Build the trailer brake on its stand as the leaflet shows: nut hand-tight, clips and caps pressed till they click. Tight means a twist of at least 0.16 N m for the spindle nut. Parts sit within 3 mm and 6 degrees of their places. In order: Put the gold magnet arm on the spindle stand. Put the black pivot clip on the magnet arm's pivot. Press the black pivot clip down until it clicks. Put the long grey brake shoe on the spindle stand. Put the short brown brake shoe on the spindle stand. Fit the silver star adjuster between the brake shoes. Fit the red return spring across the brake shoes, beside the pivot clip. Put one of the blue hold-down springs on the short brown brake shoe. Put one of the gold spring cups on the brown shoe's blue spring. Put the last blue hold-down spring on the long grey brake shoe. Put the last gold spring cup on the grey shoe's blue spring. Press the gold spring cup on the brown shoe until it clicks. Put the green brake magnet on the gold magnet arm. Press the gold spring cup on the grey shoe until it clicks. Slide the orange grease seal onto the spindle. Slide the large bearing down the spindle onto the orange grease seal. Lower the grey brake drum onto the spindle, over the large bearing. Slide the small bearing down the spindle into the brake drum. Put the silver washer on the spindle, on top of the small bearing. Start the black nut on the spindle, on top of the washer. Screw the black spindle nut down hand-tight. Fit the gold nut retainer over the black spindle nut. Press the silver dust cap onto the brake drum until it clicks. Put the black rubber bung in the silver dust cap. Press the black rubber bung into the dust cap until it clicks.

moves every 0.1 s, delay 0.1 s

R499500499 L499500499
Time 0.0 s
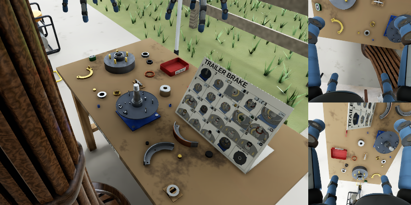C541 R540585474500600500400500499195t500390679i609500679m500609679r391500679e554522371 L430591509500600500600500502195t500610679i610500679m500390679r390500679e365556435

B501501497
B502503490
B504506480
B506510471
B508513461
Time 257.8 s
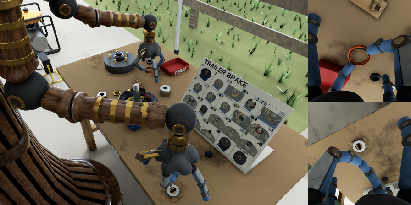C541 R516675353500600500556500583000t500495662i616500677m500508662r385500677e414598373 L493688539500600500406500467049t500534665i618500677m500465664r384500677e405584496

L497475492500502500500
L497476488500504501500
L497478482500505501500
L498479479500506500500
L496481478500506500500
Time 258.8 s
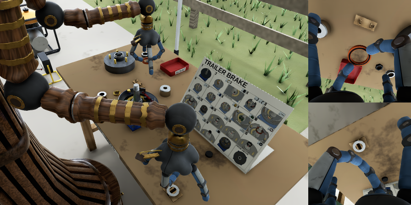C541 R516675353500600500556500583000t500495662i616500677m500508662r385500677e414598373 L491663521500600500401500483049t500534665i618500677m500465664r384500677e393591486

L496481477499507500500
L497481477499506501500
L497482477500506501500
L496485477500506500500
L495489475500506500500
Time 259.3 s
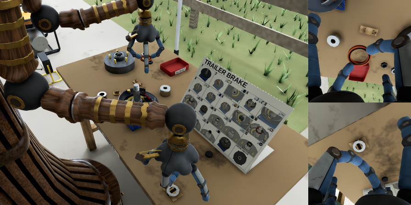C541 R516675353500600500556500583000t500495662i616500677m500508662r385500677e414598373 L489652509500600500400500495049t500534665i618500677m500465664r384500677e389593482

L495492473500506501500
L495494471500506501500
L495497471499506501500
L494498470499506501500
L494497470500506501500
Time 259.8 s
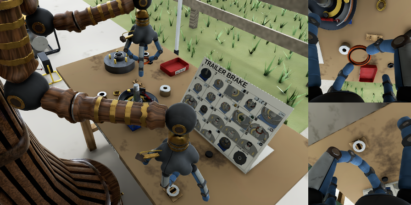C541 R516675353500600500556500583000t500495662i616500677m500508662r385500677e414598373 L487647494500600501400500507049t500534665i618500677m500465664r384500677e386595478

L494497470500506500500
L494498470500505500500
L494498470500505501500
L494497470500506501500
L495497470499506501500
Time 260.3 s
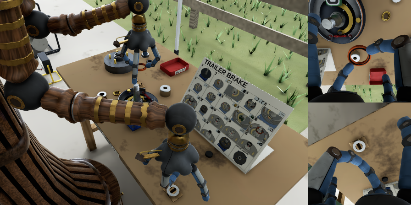C541 R516675353500600500556500583000t500495662i616500677m500508662r385500677e414598373 L483646477499600501402498518049t500534665i618500677m500465664r384500677e383596474

L496498469499506500500
L495498470500505500500
L495499471500505501500
L495502474500505501500
L496507479499505500500
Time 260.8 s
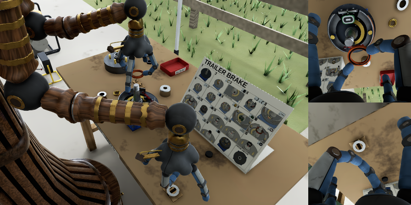C541 R516675353500600500556500583000t500495662i616500677m500508662r385500677e414598373 L481644461498600502404497528049t500534665i618500677m500465664r384500677e382596471

L496514485499503500500
L497520491500502500500
L498526495500501500500
L498529498
L498530500
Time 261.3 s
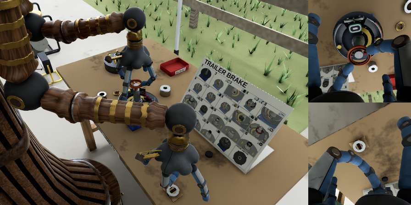C541 R516675353500600500556500583000t500495662i616500677m500508662r385500677e414598373 L480653453497600502406497533049t500534665i618500677m500465664r384500677e380596470

L499529501
L499526500
L499522500
L499516500
L500510500
